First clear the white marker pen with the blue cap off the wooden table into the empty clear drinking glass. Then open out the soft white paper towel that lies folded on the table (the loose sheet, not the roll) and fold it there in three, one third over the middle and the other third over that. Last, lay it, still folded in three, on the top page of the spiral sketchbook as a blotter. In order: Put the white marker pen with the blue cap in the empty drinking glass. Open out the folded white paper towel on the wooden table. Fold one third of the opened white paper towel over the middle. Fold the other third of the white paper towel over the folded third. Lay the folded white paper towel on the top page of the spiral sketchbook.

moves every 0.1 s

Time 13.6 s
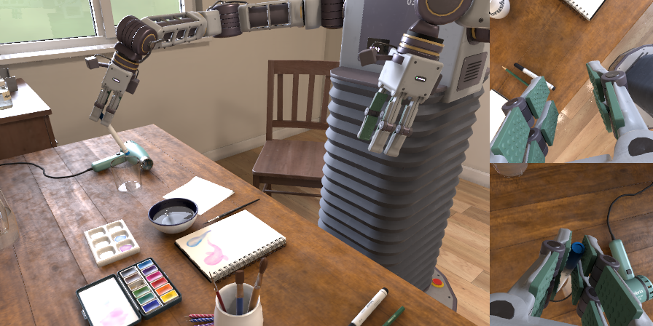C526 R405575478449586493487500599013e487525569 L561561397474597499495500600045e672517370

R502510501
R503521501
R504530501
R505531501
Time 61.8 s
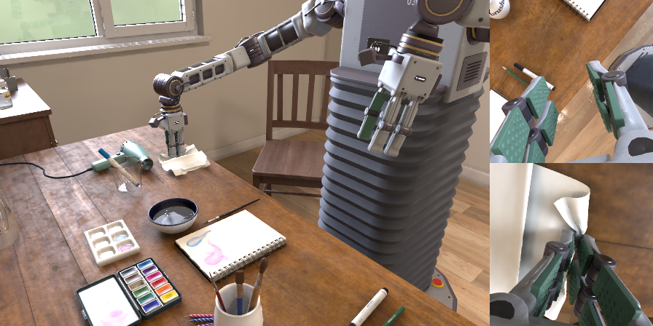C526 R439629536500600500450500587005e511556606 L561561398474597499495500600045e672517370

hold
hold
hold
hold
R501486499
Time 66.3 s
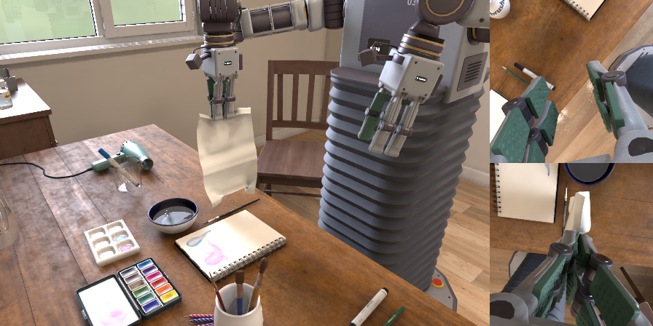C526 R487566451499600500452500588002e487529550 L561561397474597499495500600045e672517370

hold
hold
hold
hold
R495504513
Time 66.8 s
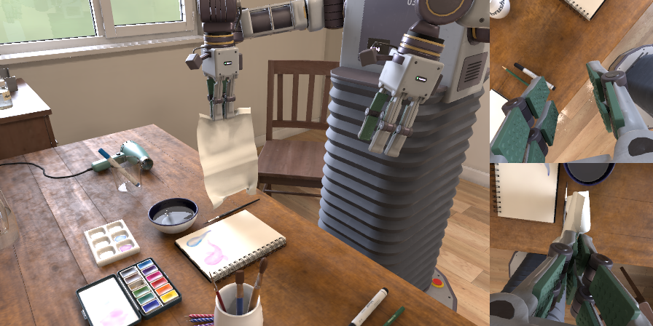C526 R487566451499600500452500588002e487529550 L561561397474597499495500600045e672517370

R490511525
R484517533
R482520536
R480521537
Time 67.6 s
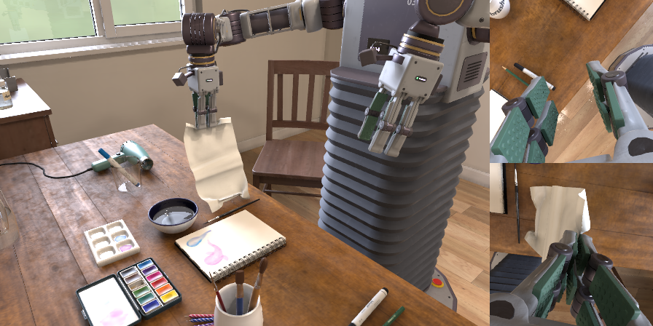C526 R473582478500600500452500588002e489533578 L561561397474597499495500600045e672517370

R480523537
R480527536
R481530536
R481530535
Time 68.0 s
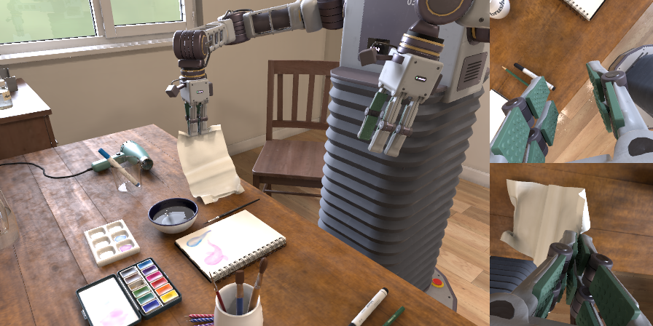C526 R465593493500600500452500588002e493533590 L561561397474597499495500600045e672517370

R481530534
R481531532
R482532531
R483531531
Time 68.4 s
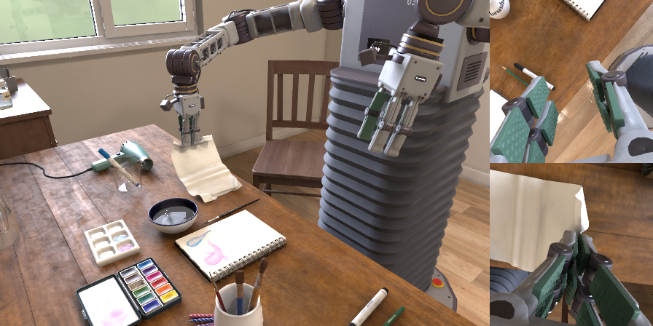C526 R457607507500600500452500588002e497534598 L561561398474597499495500600045e672517370

R485529530
R487526527
R490523523
R492520519
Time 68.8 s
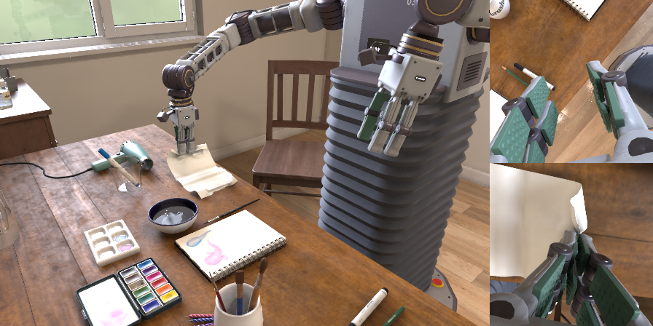C526 R451619518500600500452500588002e500534603 L561561398474597499495500600045e672517370

R492516516
R495509510
hold
hold
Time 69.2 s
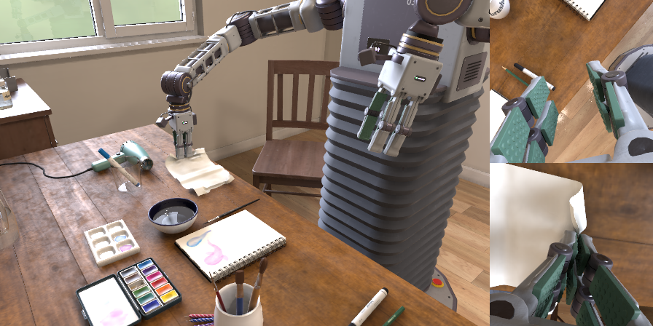C526 R448624523500600500452500588002e501535604 L561561398474597499495500600045e672517370

hold
hold
hold
R501498499
hold
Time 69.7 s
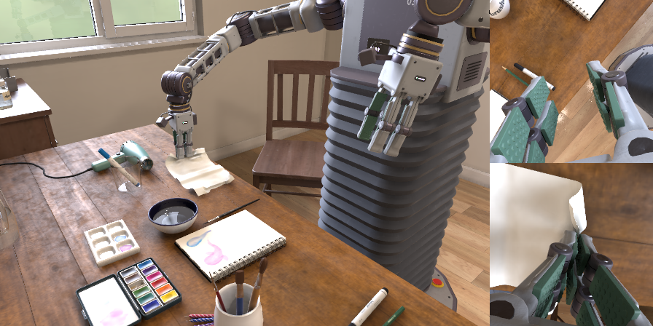C526 R449624522500600500452500588002e501535604 L561561398474597499495500600045e672517370

hold
hold
R505489495506500503500
R510481490511499506500
R512479485514498508500
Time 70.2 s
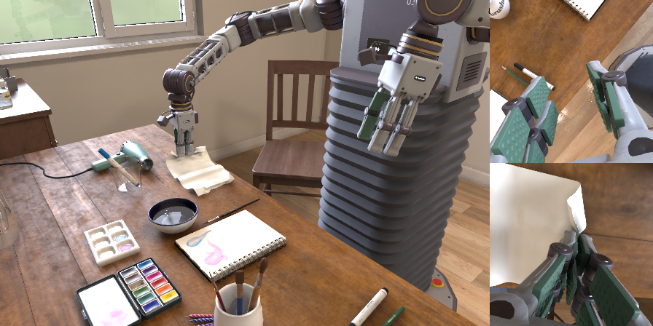C526 R450620520496600507452491587002e499535602 L561561398474597499495500600045e672517370

R512483485515498508500
R512486484515499509500
R512488484515499509500
R512491485515498509500
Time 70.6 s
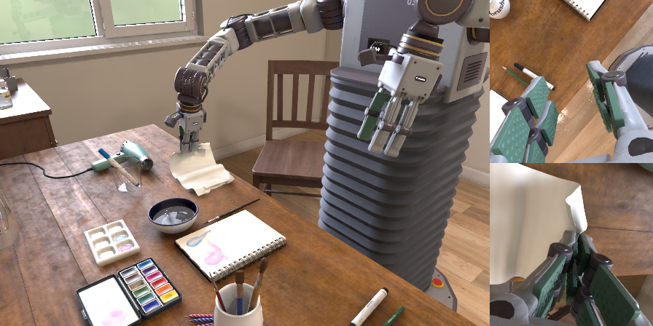C526 R455614514484595528453468582002e495538592 L561561397474597499495500600045e672517370

R512493485516498510500e489507463
R513497484516498510500
R512498483515498510500
R512501483515498509500e494507457
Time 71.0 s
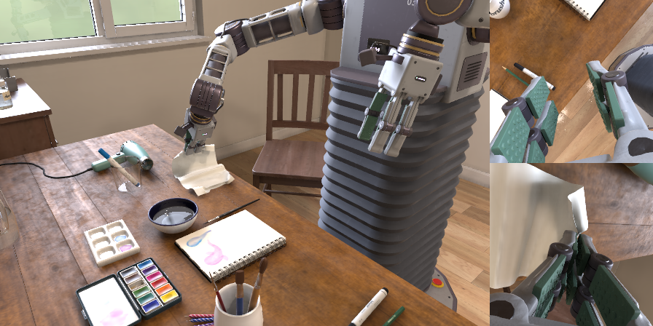C526 R459613507471583547456444571002e491541577 L561561397474597499495500600045e672517370

R512503484515499510500e494502454
R511506485515500510500e496501452
R510508486515500510500e499502452
R509509487513500508500e502502455
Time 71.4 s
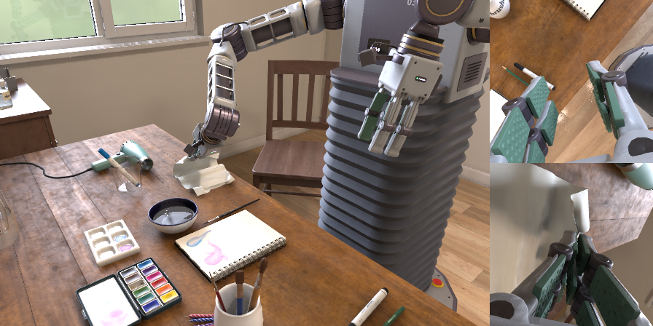C526 R463616500460566564465425556002e489542558 L561561397474597499495500600045e672517370

R509511488510500507500e503499459
R509514490e503497467
R509515491501499501500e503498475
R506509495e502499486
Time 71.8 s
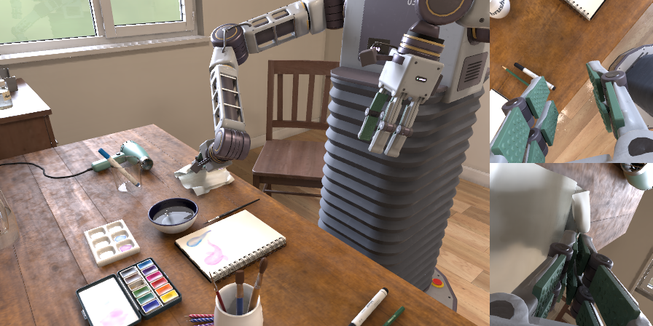C526 R467622495456557570470418548002e490541545 L561561397474597499495500600045e672517370

hold
hold
hold
hold
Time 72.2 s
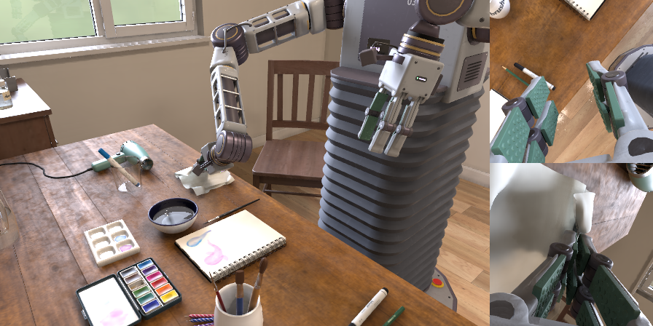C526 R467623495456557569469418548002e490541544 L561561397474597499495500600045e672517370

hold
R500499502
hold
R500499502
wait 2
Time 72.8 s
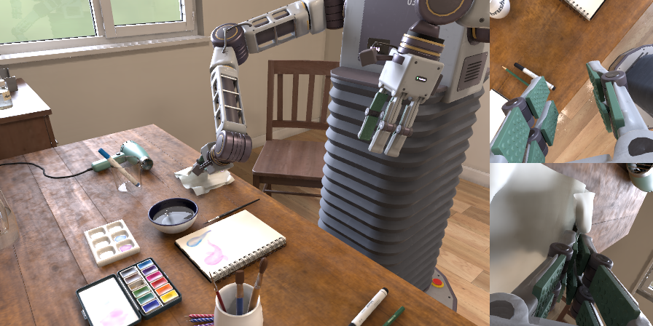C526 R467623495456557569469418548002e490541544 L561561397474597499495500600045e672517370

R499498502493500496500e496490507
R498498503487500492500e492481520
R498497503483500489500
R499498503483500488500
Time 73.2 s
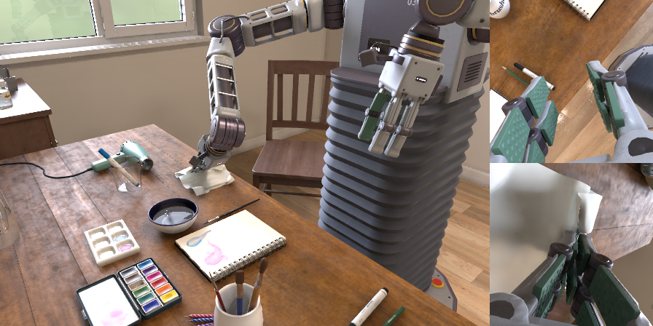C526 R467623496463573557461432562002e488536551 L561562397474597499495500600045e672517370

R498496502483501489500
R498496502483501489500
R498496502483500489500
R499496503484500490500
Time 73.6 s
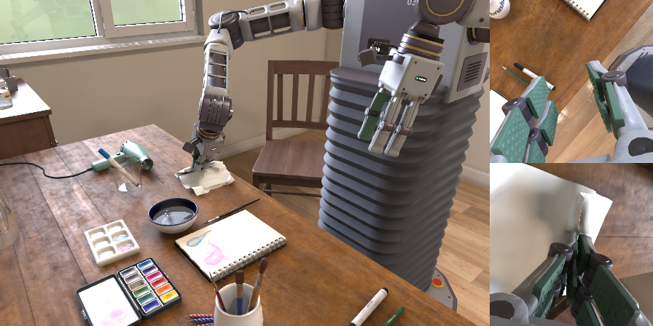C526 R466622496476590537452455576002e487532567 L561561397474597499495500600045e672517370

R500497502490500493500
hold
hold
hold
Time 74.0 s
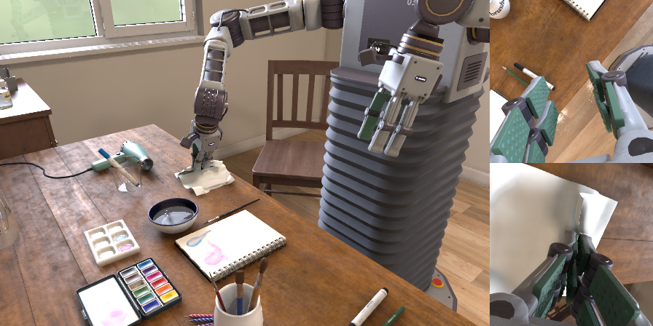C526 R465621496480593532451462578002e488532572 L561561397474597499495500600045e672517370

hold
R502501499499502500515
R504504496498503499512
R505506494494503496500
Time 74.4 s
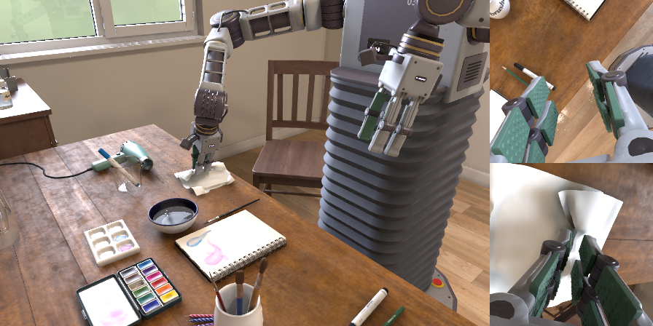C526 R466623495482593531452464580014e488532571 L561561397474597499495500600045e672517370

R506506493488501493500
R507504492485500491500
R508501491484500491500
R506496492486500492500
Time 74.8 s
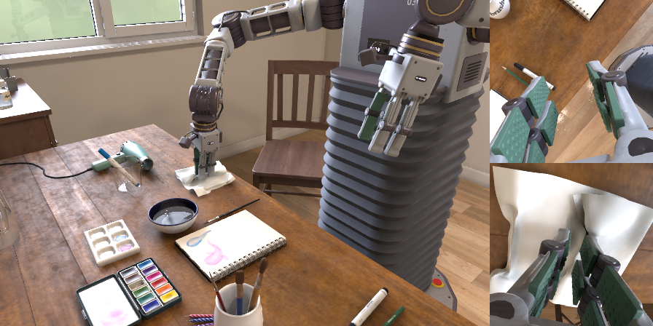C526 R469625491493599511450487586014e489533578 L561561397474597499495500600045e672517370

R503491494489500494506
R500484499492500495500
R498479505495500497525
R495481511497500498500
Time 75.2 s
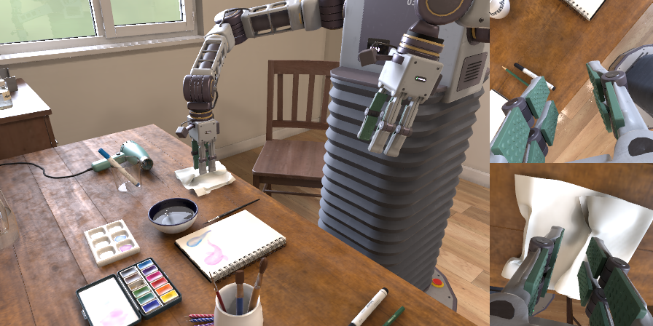C526 R469619491499600501450498586029e491531585 L561561397474597499495500600045e672517370

R492486515499500499532
R491491517
R491493515
R494495510
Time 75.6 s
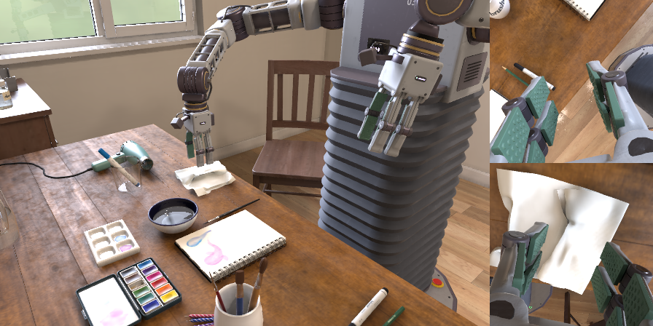C526 R465615497500600500450500586061e493529590 L561561397474597499495500600045e672517370

hold
hold
hold
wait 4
R506508501500502500506
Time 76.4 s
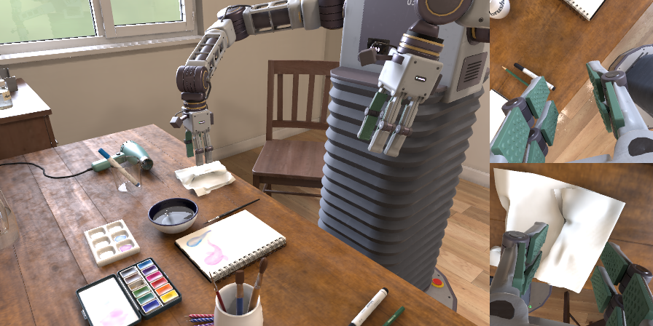C526 R464615498500600500450499586060e493529591 L561561397474597499495500600045e672517370

R510518503500503500508
R510521504
R506517504499501501500
R504516503
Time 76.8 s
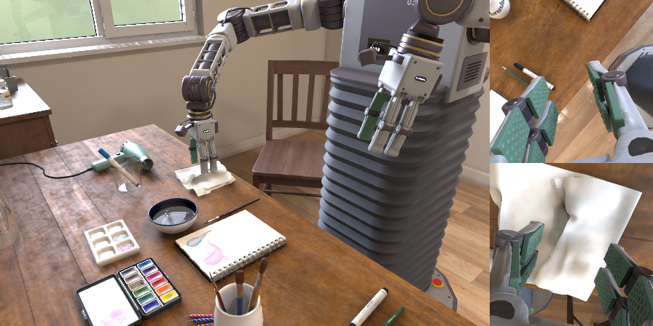C526 R468623499500600500452500588069e493532591 L561561397474597499495500600045e672517370

R502515502500501500500
R500513500
R501512500500500500505
R501508500
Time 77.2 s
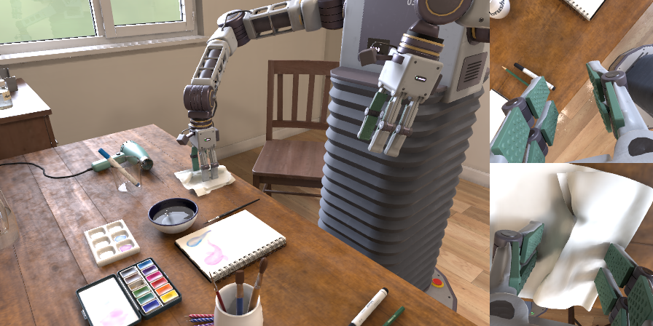C526 R468629499500600500453500588072e493534590 L561561397474597499495500600045e672517370

R502502498500500500508
R502501497
R502500496500500500507
R503500496
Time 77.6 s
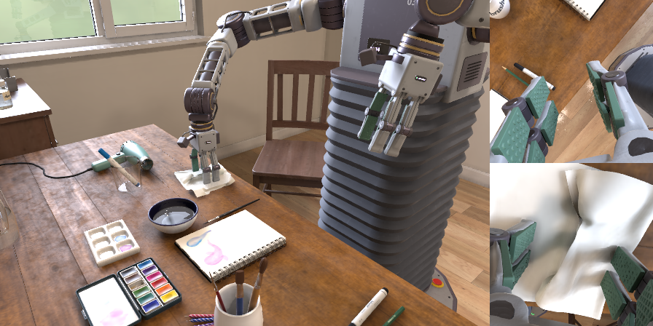C526 R468630498500600501453499588085e493535588 L561561397474597499495500600045e672517370

R503501497499500500506
R502500498
R502498498
R502489499
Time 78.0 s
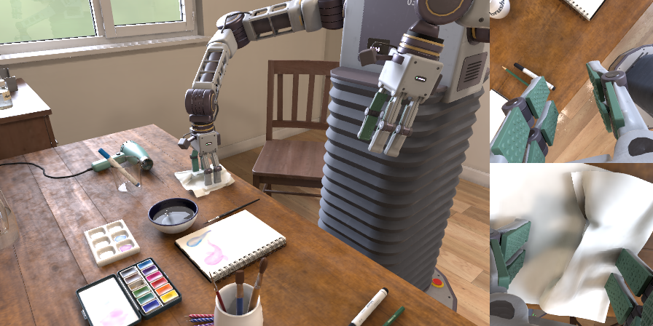C526 R469631497500600500453500588091e493535588 L561561397474597499495500600045e672517370

R502480499500500500490e498491500
R503478495500499501486
R506482488500499500467
R511487481500499500500
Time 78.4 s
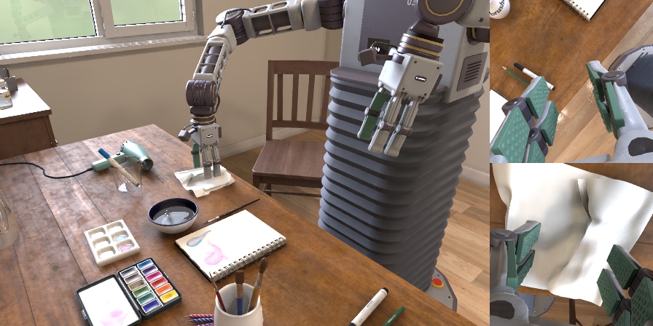C526 R470624494499600500452500588066e492532587 L561561398474597499495500600045e672517370

R513490477500499500473
R514492477
R513492477500499500474
R512492479500498500500
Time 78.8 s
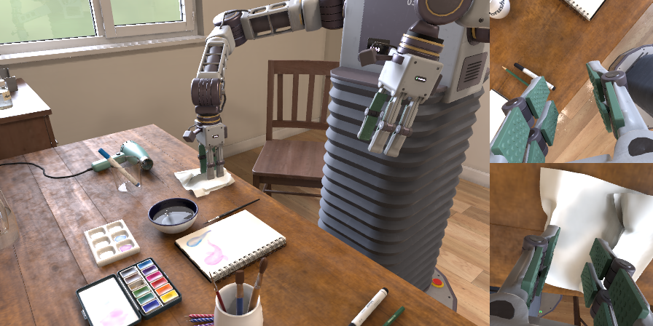C526 R475620484499600500451500587030e490533580 L561561397474597499495500600045e672517370

R510492482
R506495489
hold
hold
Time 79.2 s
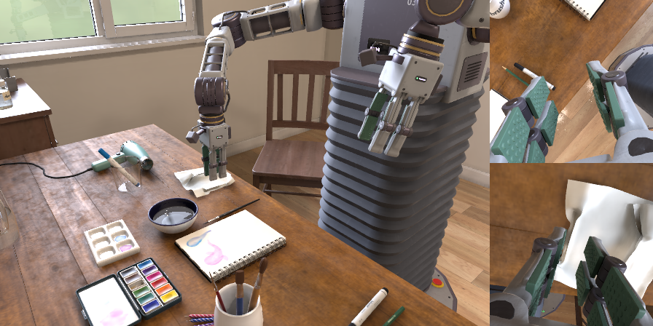C526 R478619479499600500450500586024e489533576 L561561397474597499495500600045e672517370

hold
hold
R501508498500500500503
R502517496
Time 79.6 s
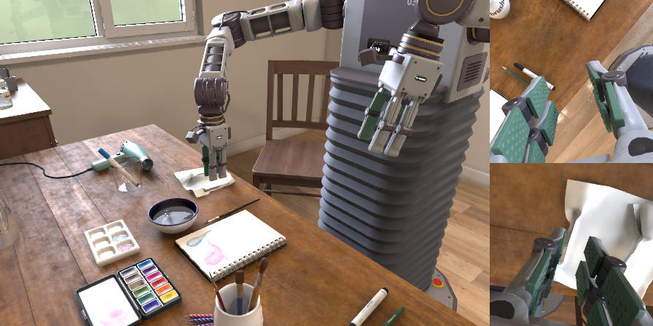C526 R478620479499600500450500587025e489534575 L561561397474597499495500600045e672517370

R503519496500500500496
R502514497
R501512500
R501511502
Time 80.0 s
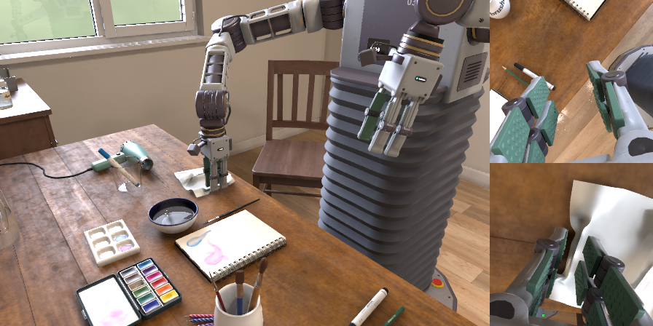C526 R478627477500600500450500587021e489537573 L561561397474597499495500600045e672517370

R501507501
R501502501
hold
hold
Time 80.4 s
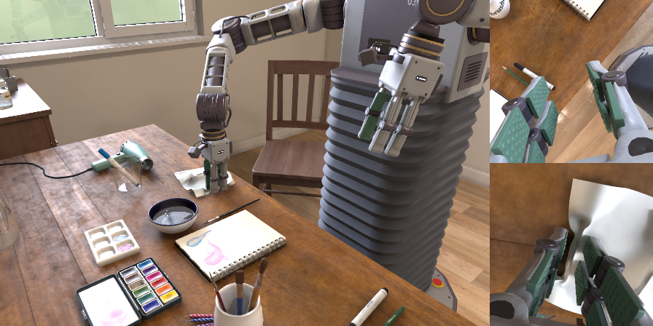C526 R478629478499600500450499587021e489538572 L561561397474597499495500600045e672517370

R500501502500500500495
R500501503500500500490
R500501504
R501501504499500500495
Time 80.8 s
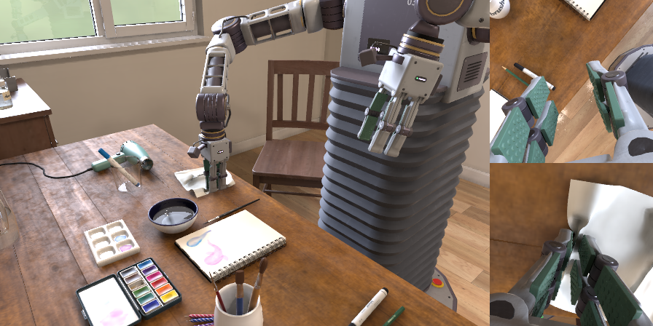C526 R478629478499600500450499587011e489537573 L561561397474597499495500600045e672517370

R500501504
R500500505
R500501505500500499495
R500502505
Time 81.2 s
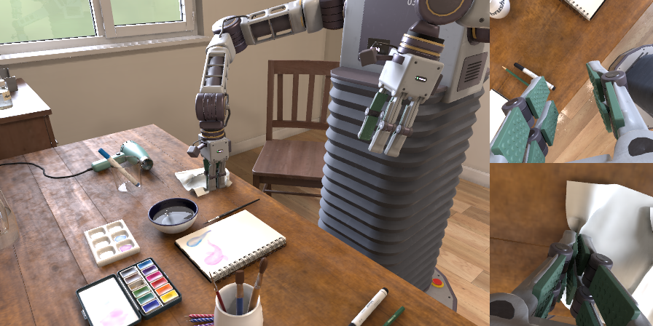C526 R478629479500600500450500587002e490537574 L561561397474597499495500600045e672517370

hold
hold
hold
R499493507494500496500
R498485511487500492500
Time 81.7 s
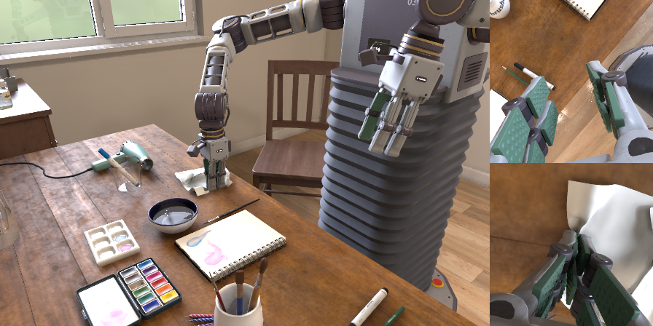C526 R478629480502600497450503586002e490537577 L561562397474597499495500600045e672517370

R495479512483501490500
R495478512483501490500
R493481513483501490500
R493484514482500490500
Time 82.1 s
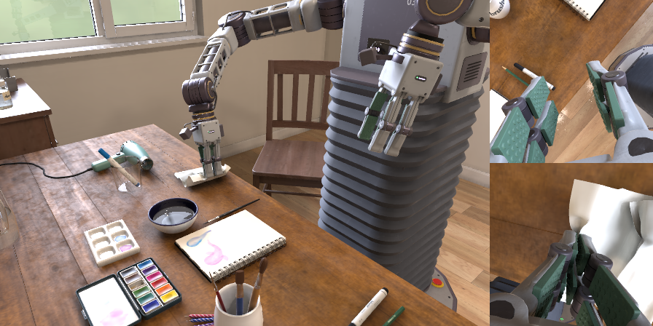C526 R476622485513596476453527584002e495534593 L561561398474597499495500600045e672517370

R491487516482500489500
R490489518483501490500
R490492519484501490500
R490494518485501492500
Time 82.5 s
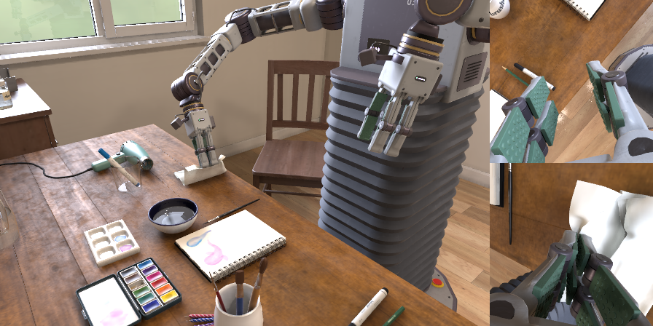C526 R471617492527583451460556573002e500532604 L561561397474597499495500600045e672517370

R494496512490501495500
hold
hold
hold
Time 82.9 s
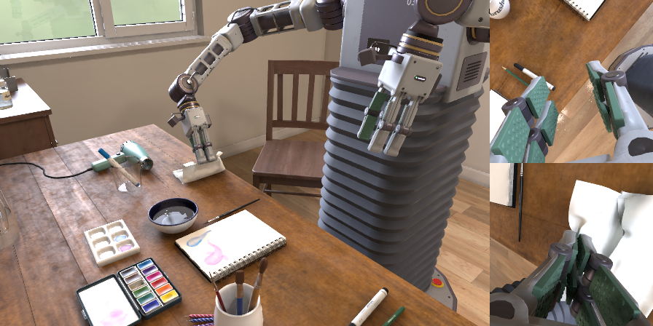C526 R470616495530577444463564568002e502532607 L561561398474597499495500600045e672517370

hold
hold
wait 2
R499499502
R498500504499500499500
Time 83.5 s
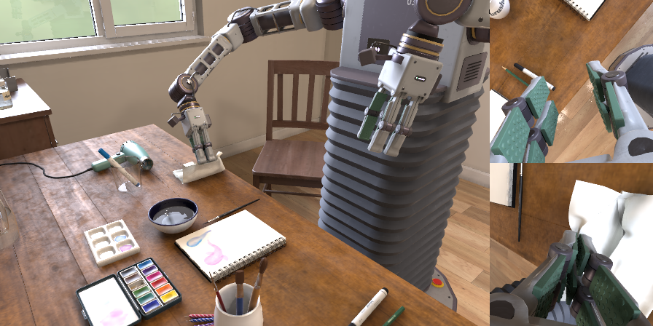C526 R469616495530577444463563568002e502532607 L561561398474597499495500600045e672517370

R498500506498500499500
R499500506498500499500
R498499505498501499500
R499499503498500499500
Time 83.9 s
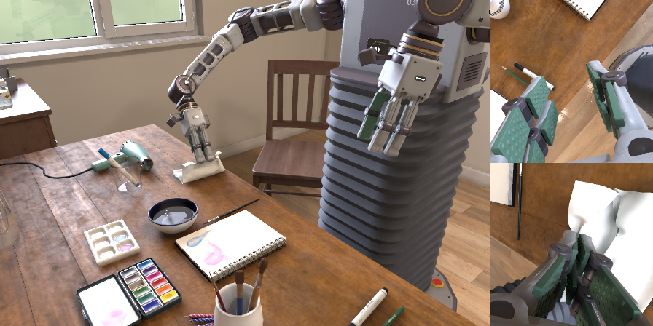C526 R468617498531575442464566566002e503532608 L561561398474597499495500600045e672517370

R500499503e503509501
R500500503499500499500e506517502
R498501506e507518503
R497501508498501499500e508517504
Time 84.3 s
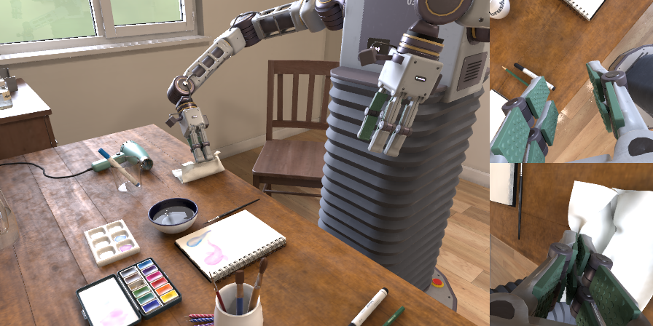C526 R467617499532574441465567565002e505537609 L561561397474597499495500600045e672517370

R497500506e509520503
R498501505498500500500e509522501
R497502506499500500500e510523501
R497502507499500499500e511523500
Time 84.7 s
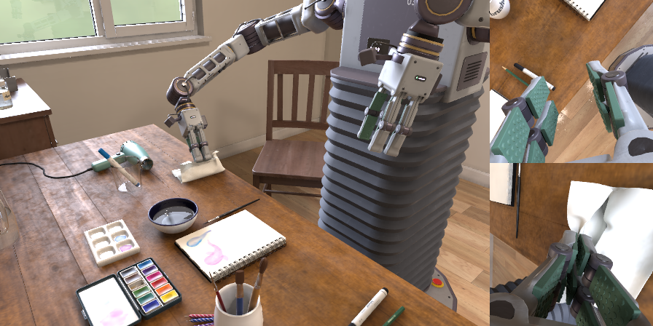C526 R466618501532573439466569564002e509545611 L561561398474597499495500600045e672517370

R498501506499500499500e512525499
R498501506e512525498
R497504509499501500500e514528497
R495506511e518535494
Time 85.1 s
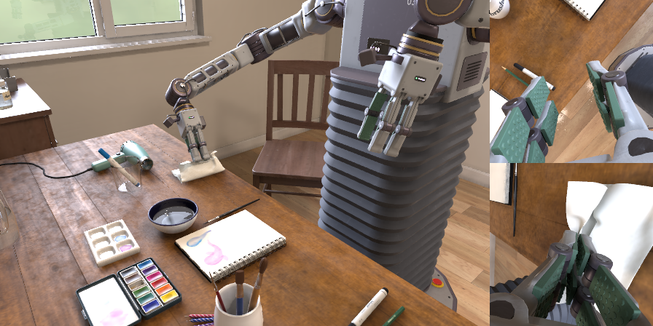C526 R465619504533572438467570563002e515554611 L561561398474597499495500600045e672517370

R495508512e522542489
R497507508e517533489
R500502503500501500500e507515493
hold
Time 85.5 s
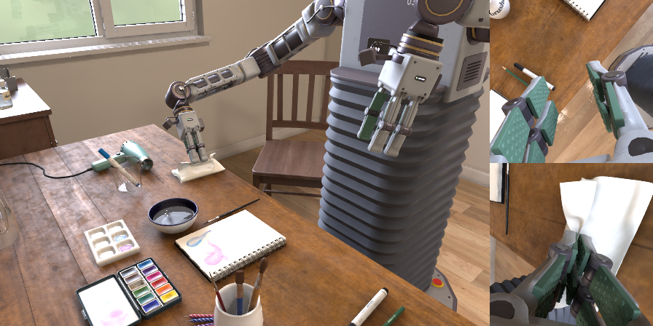C526 R462623509532571437468570563002e521566609 L561561398474597499495500600045e672517370

R501498499500500500500
hold
R501498500
R501499501501500500514
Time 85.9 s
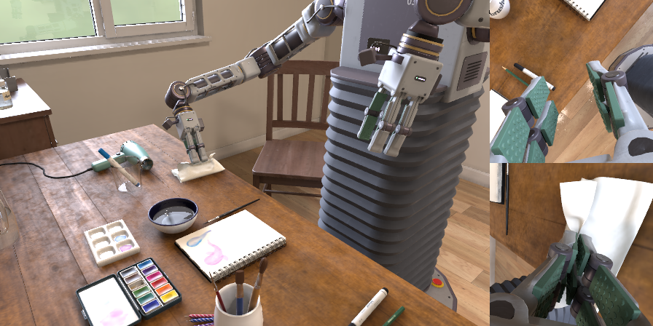C526 R462623508532571437468570563002e521566608 L561561398474597499495500600045e672517370

R500502503505500503512
R499504504510500506500
R499504504514499508500
R499502504517499509500
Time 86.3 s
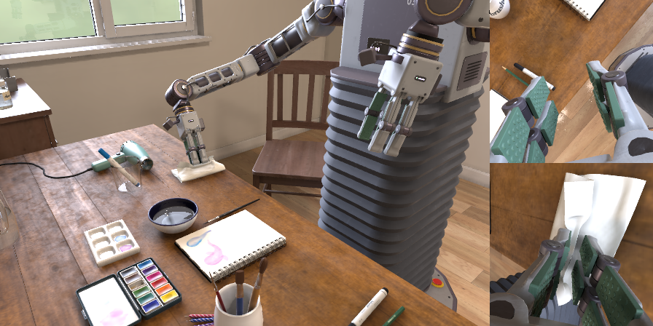C526 R462625510527580447463560571014e519563609 L561561398474597499495500600045e672517370

R499501504517499510500
R499500504517498510500
R498501505517498510500
R497500507517499510500
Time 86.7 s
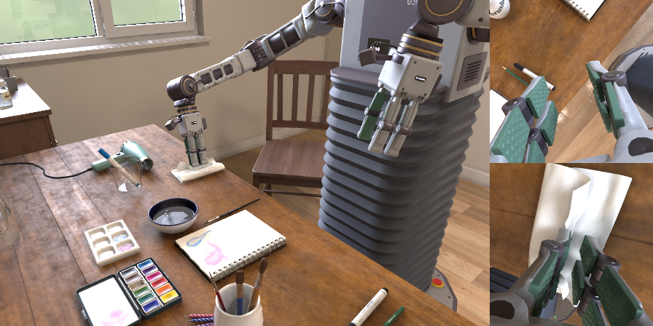C526 R461626511516594470455534582014e515559607 L561561398474597499495500600045e672517370

R496499510517498510500
R496497511516498509500
R496490509513499507500
R498483505510500506500
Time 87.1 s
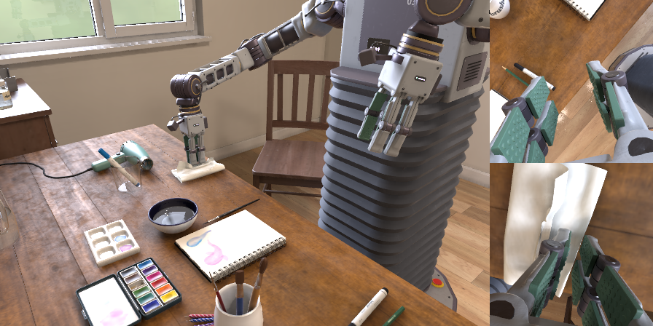C526 R459625515505600492450510586014e511558605 L561561397474597499495500600045e672517370

R501476500507502504500
R504474496506505503504e495502491
R508476490504511502500e496507488
R511481484501516501504
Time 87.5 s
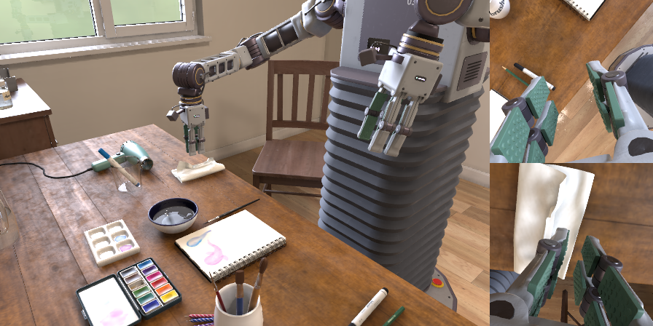C526 R460615514500600500457500590018e509557602 L561561398474597499495500600045e672517370

R512485482500518500500
R510487483500517500500
R507492489500511500500
hold
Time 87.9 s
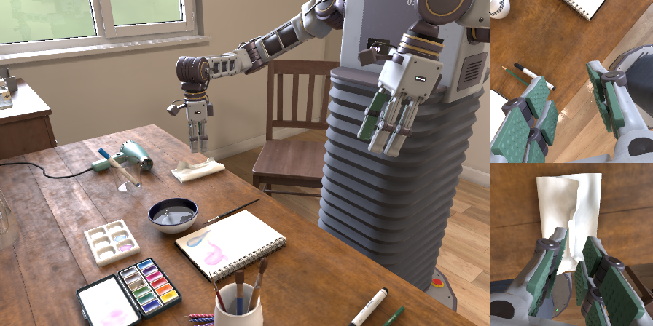C526 R464610507499600500478500598021e508560597 L561561397474597499495500600045e672517370

hold
hold
hold
R497504493502494500496
